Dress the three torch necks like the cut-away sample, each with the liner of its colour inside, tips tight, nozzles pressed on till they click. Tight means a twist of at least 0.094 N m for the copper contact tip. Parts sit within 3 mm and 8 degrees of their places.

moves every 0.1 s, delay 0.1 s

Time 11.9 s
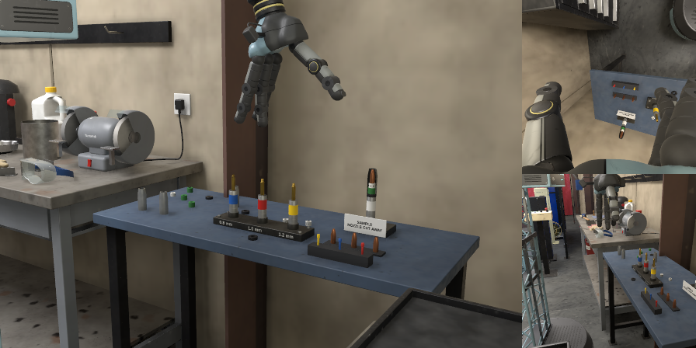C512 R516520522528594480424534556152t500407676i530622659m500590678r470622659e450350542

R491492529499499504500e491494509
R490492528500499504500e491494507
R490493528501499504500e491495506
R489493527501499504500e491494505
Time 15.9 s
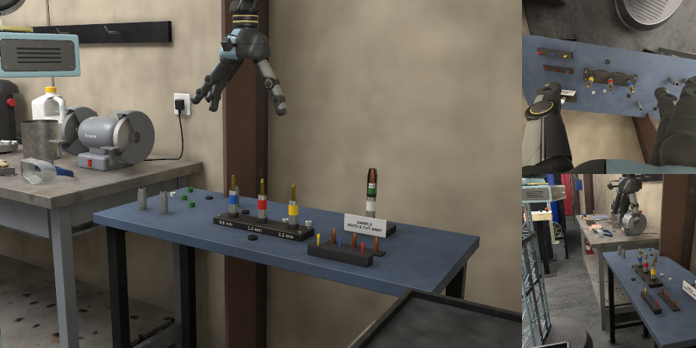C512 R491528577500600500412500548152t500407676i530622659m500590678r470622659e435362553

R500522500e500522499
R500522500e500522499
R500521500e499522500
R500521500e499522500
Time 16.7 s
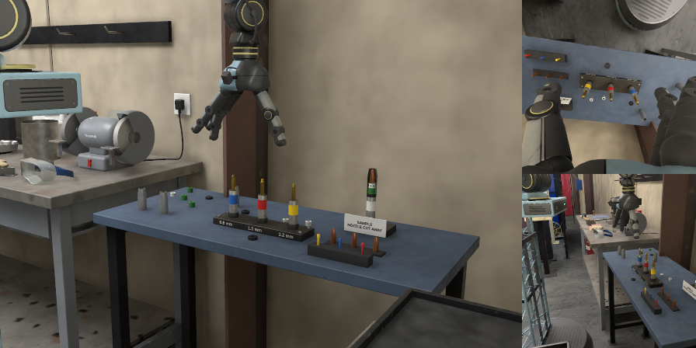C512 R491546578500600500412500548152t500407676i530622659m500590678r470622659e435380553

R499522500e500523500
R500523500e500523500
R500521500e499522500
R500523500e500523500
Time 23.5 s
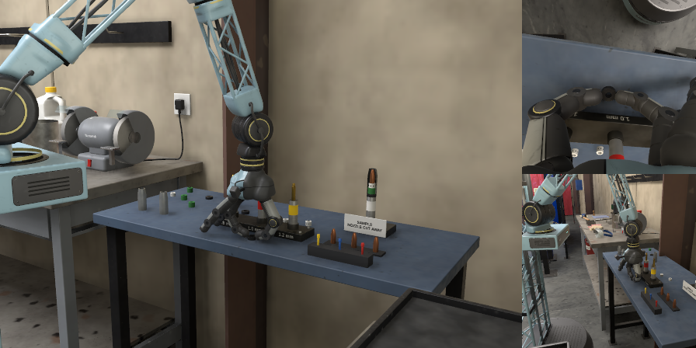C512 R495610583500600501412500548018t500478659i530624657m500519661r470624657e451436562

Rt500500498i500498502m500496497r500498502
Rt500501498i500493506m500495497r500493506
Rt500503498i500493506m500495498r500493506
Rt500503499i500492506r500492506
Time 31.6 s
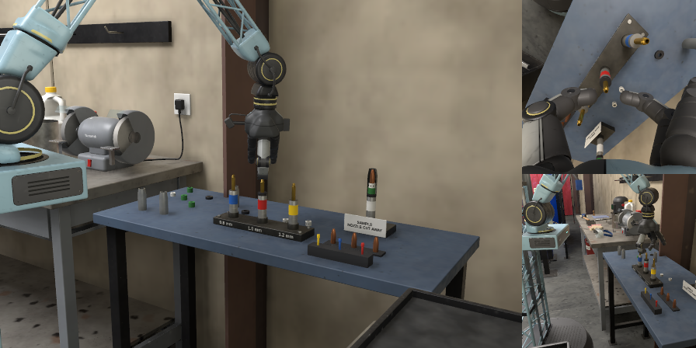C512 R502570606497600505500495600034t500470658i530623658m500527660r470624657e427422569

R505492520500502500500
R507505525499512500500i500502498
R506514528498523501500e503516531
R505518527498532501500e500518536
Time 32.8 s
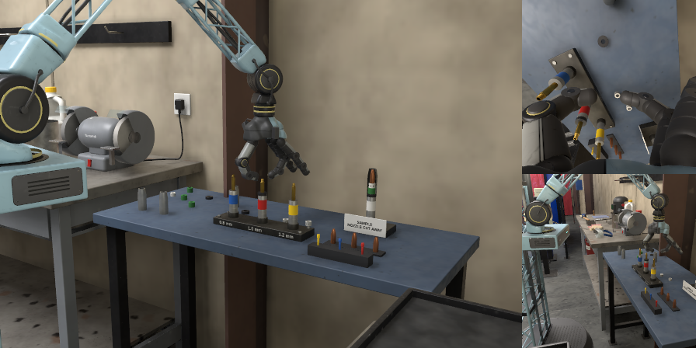C512 R500584632500600500590500544034t500470658i530623659m500527660r470624657e421438602

R473531525500505500500
R477530520
R484527515
R491522507
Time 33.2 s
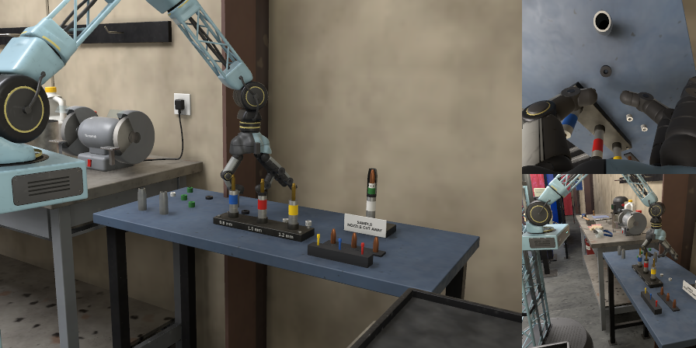C512 R491596641500600500593500537034t500470658i530623659m500527660r470624657e419444610

R496517502e502510508
R499510500
R500504500
hold
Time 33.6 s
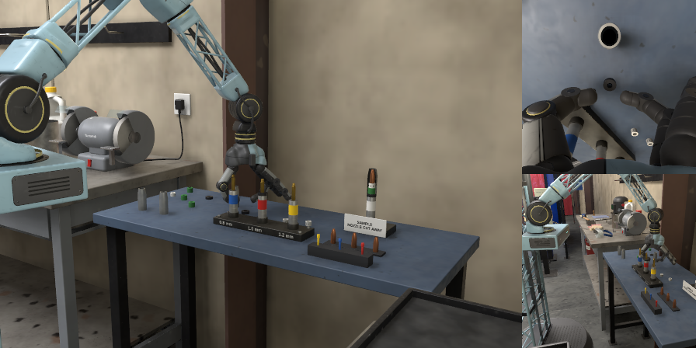C512 R489603642500600500593500537034t500470658i530623659m500527660r470624657e420447612

hold
hold
R501506500
R501512501t500502500i500502498m500498500
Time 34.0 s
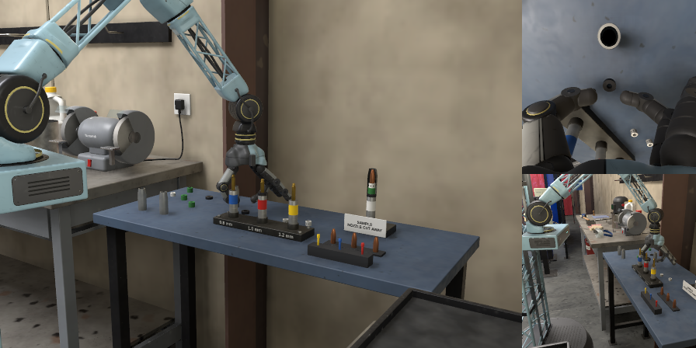C512 R490604642500600500593500537034t500470658i530623659m500527660r470624657e420447612

R501515501t500502499m500498499r500500501
R500513500t500503499i500499501m500495498r500497503
R500510499t500503500i500503498m500497500r500500501
R500506500500501499500t500504500m500496501
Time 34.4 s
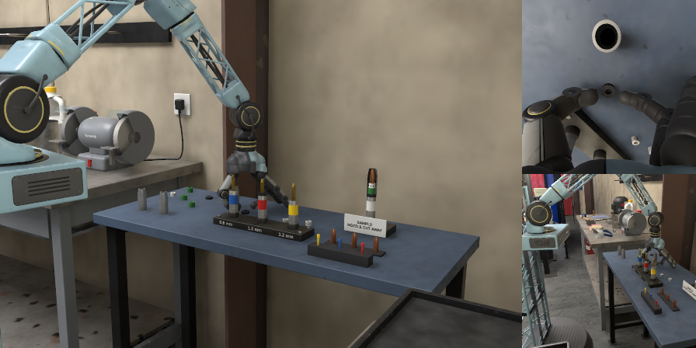C512 R490609642500600500593500537027t500473658i530622660m500523659r470624658e423450613

R500503500t500504500m500496501r500501499
Rt500504500m500495500
Rt500504500m500495500
Rm500495500
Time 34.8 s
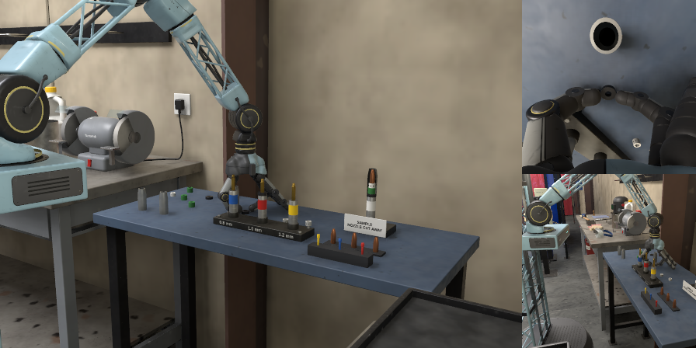C512 R490609642501600500593499536018t500477658i530624658m500518660r470622660e422451614

Rt500499500m500499500
Rt500501499i500500499m500497498r500502498
Rt500502498i500496503m500496497r500498501
Ri500494505r500495504
Rt500504498i500495504m500495498r500495504
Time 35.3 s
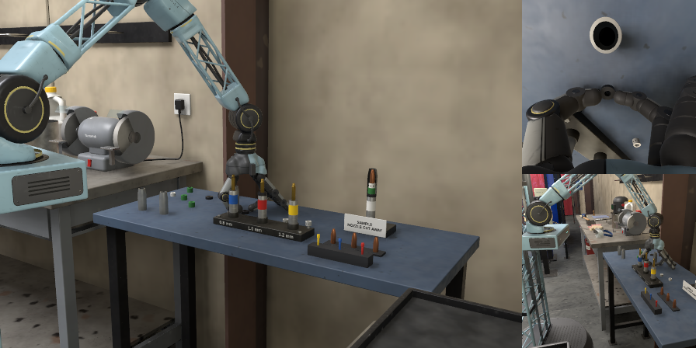C512 R490609642501600500593499536017t500477658i530618663m500517660r470618663e422451614

R500498500i500496503m500494498r500496503
R500495500i500496503r500496503
R499489499i500496502r500496502
R499482498
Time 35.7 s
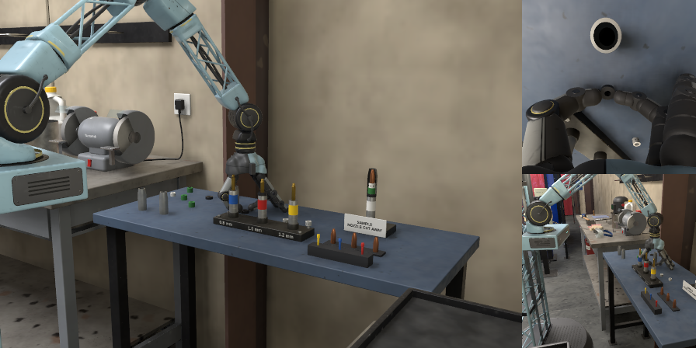C512 R490607642501600500593499536017t500477658i530609669m500517660r470609670e421450613

R498472493501499499500
R496464487501499497500i500502498r500502498
R494458479502499495500
R491455473502499494500
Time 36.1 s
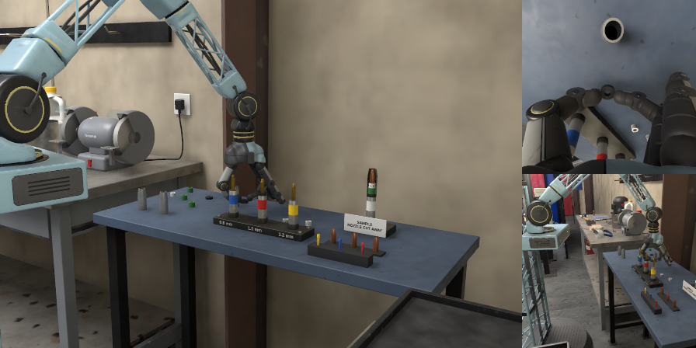C512 R488594637505600502593495537017t500477658i530602674m500517660r470602674e415438606

R490455468502498494500
R490457467502498494500
R490462469502499495500
R491469472501499496500
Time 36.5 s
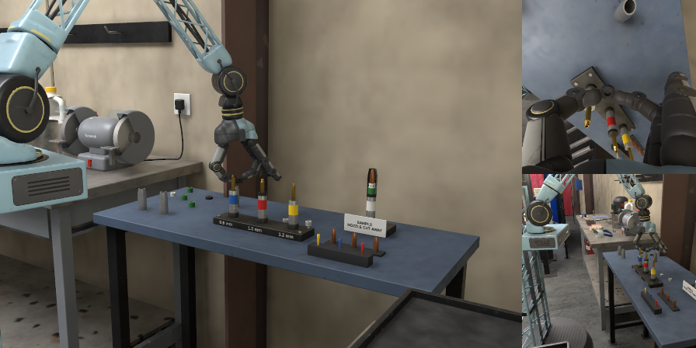C512 R485579626512599506591486539017t500477658i530602674m500517660r470602674e405422590

R493477477500499497500
R495486483
R497495488
R498504493
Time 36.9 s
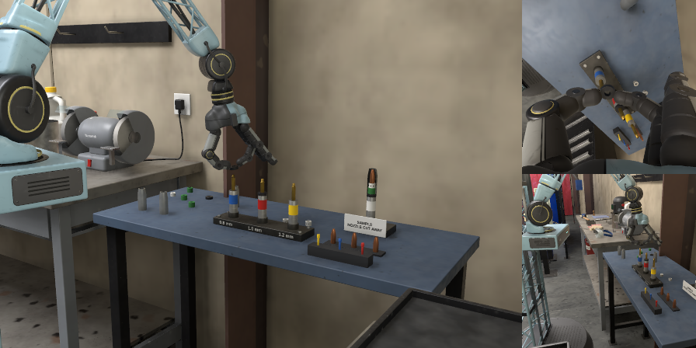C512 R482571618516598507590483540017t500477658i530602674m500517660r470602674e400416582

R499507497
hold
R500501501500500499500
hold
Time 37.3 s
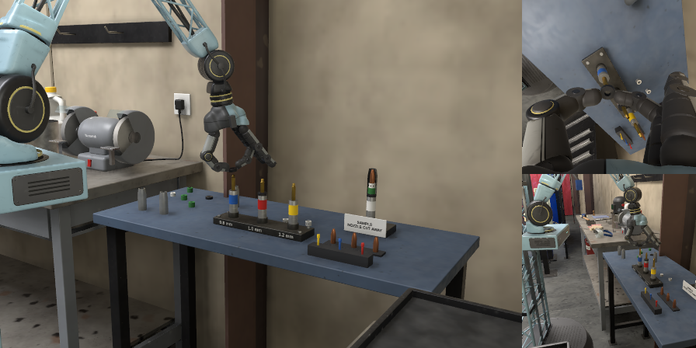C512 R482572616516599507590483540017t500477658i530602674m500517660r470602674e401417583

R500500500
hold
R501502499500500501500e501502503
R501503500
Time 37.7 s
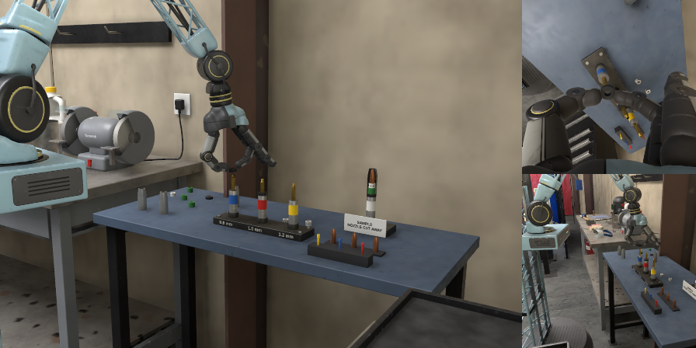C512 R482572616516598507590482540017t500477658i530602674m500517660r470602674e401417583

R500505500500500501500
R500505500
R500505499
R500504500
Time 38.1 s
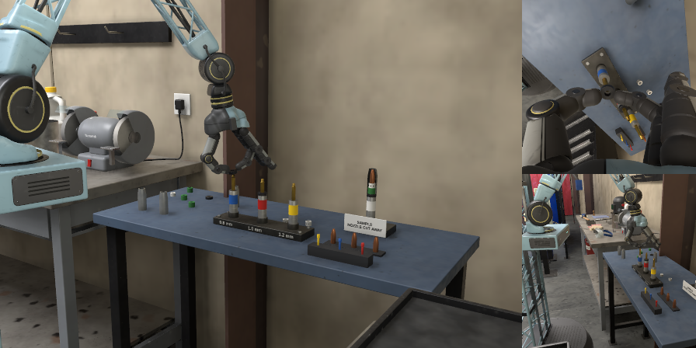C512 R482575616515599507590483540017t500477658i530602674m500517660r470602674e402418585

R499503500
R499503500
R499503500500500501500
R500503500499500502500
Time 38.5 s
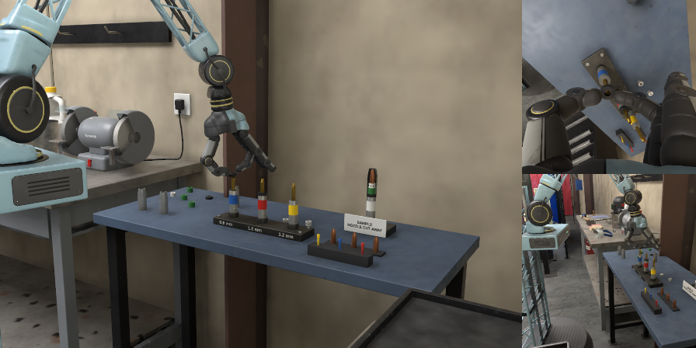C512 R482576616515599507590483540017t500477658i530602674m500517660r470602674e403419585

R500502499499500503500
R501502500499500503500
R502502500499500503500
R502502501498500504500
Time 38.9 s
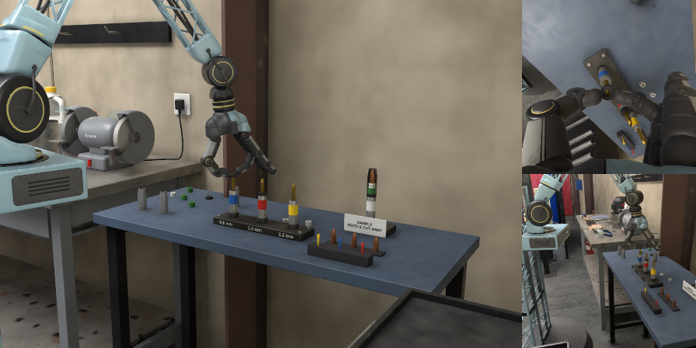C512 R482577616511599505591488540017t500477658i530602674m500517660r470602674e405420586

R502502501497500506500
R502502501497500508500
R501503500497500507500
R501504500498500506500
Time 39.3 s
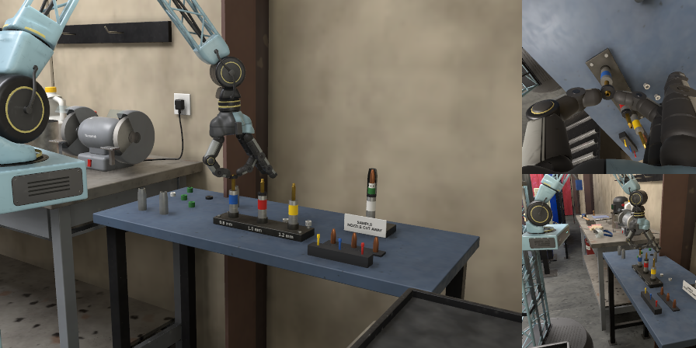C512 R482578617502600501592498540017t500477658i530602674m500517660r470602674e408423589

R500505500
R500506500
R500506500t500503499
R500505500i500508495m500495497r500508495
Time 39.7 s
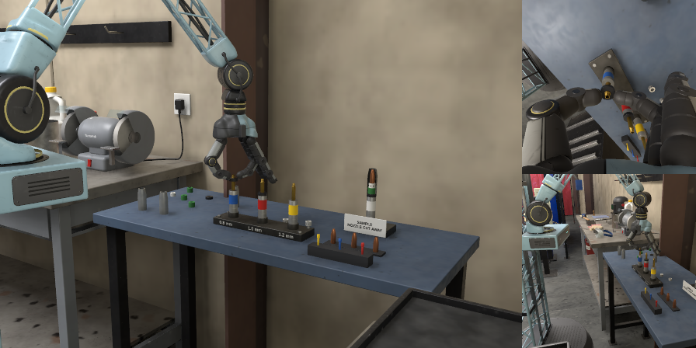C512 R482580617499600500592501540017t500477658i530602674m500517660r470602674e411425591

R500505500i500509494r500509494
R500505500i500509494r500509494
R500506500t500503499
R500506500
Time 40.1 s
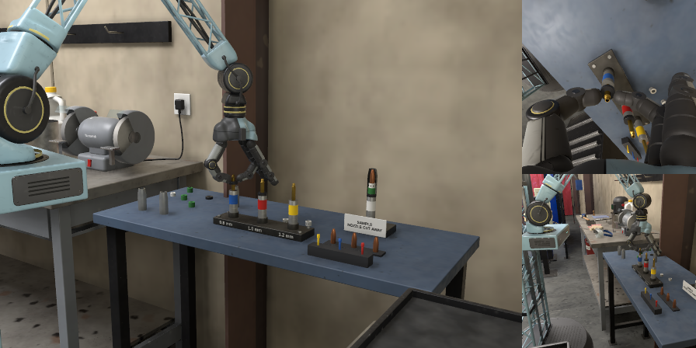C512 R482582617499600500592501540017t500477658i530608670m500517660r470608671e412426592

R500506500
R500505500t500502499m500497499
R500506500t500501500i500501500m500499500r500501499
R500505500t500499500i500499500m500501500r500499500
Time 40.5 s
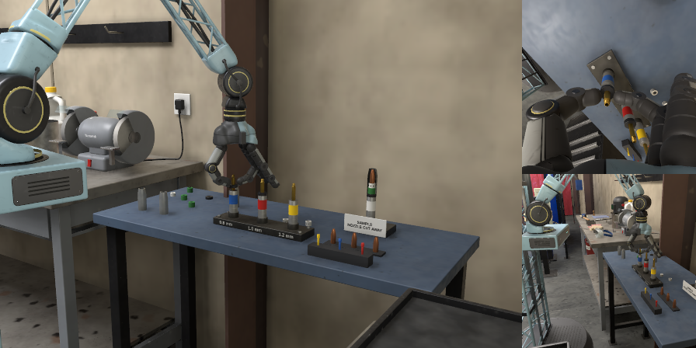C512 R482584617499600500592501540017t500477658i530609669m500517660r470609670e413427593

R500503500i500499500
R500501500t500498500i500498501m500502500r500503498
Rt500497500i500505497m500505500r500507495
Rt500494499i500511492m500508500r500514490
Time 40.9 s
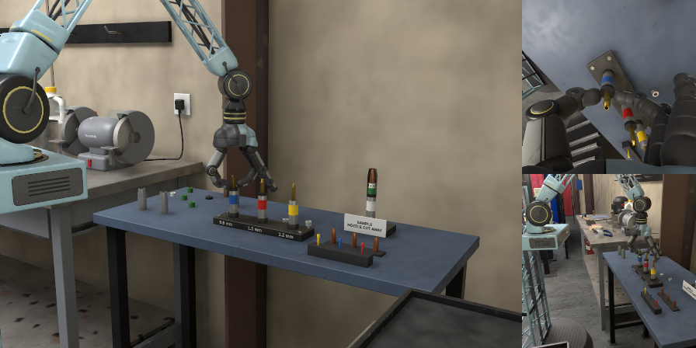C512 R482585617499600500592501540020t500475658i530608670m500518660r470604673e413427593

Ri500513490m500508500r500512492
Ri500510492r500517487
Rt500499500i500507494r500511491
hold
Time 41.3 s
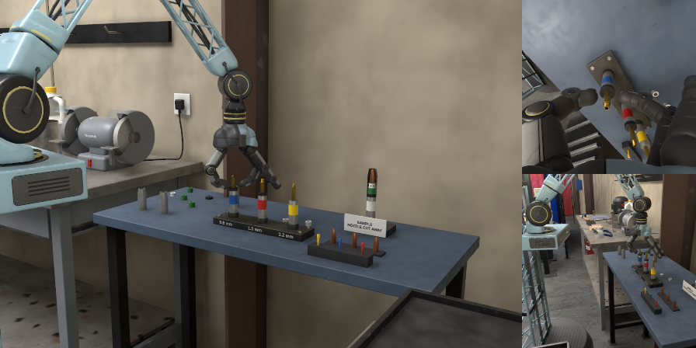C512 R482585617499600500592501540033t500470657i530623659m500527660r470620661e413427593

R499495500r500504496
R498491502
R492490507499499500500
R484494513499498500500t500502500m500499500
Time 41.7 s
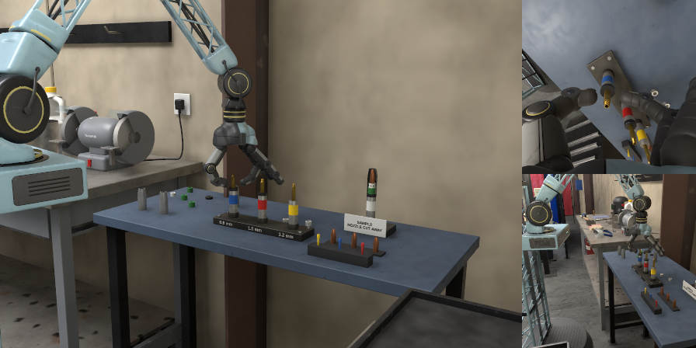C512 R481583618499600500591501540034t500470658i530624657m500527660r470624657e411426592

R473499521500496500500i500499501m500497499r500499501
R464503527500495500500t500501500i500501500m500499500r500501500e478498510
R458507532500493500500t500501500i500499500m500498500r500500501
R455510536500491500500i500500499m500500501r500500499
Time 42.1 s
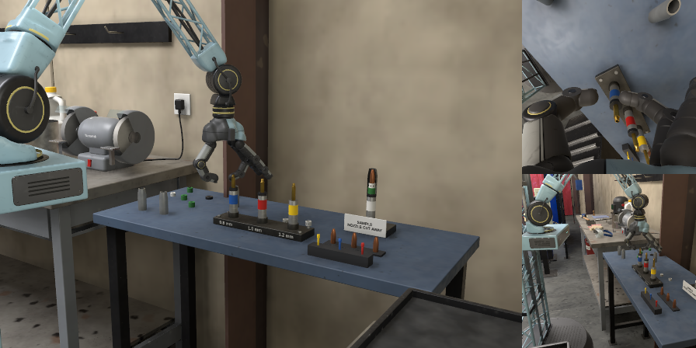C512 R468583628499600500588501547030t500472658i530624658m500525660r470625657e403425596

R455511537500490500500i500502498r500499500
R455511536500489500500i500503497r500501499
R456511538500489500500i500503497
R458512538501489500500i500505496
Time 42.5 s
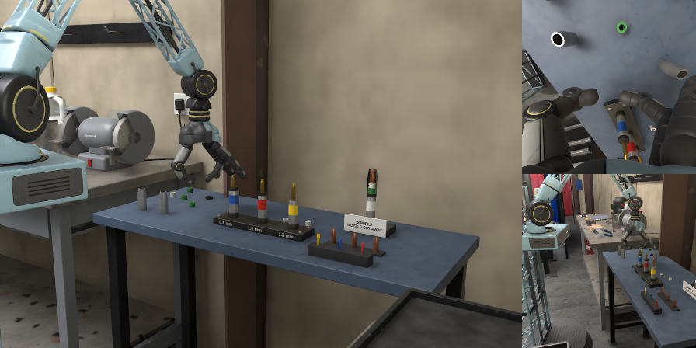C512 R452587641500600499582501558030t500472658i530621661m500525660r470625657e395427601

R463511539501490500500i500505496e482510518
R469510538501491500500e483511519
R476509537500492500500
R484508535500493500500
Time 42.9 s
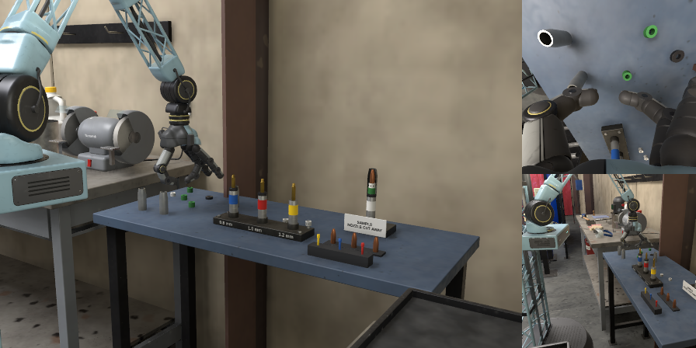C512 R437592658500600499572500569030t500472658i530624657m500525660r470625657e388431609

R493507533501494500500
R500506532501495500500
R506507533501495500500
R510508535501495500500
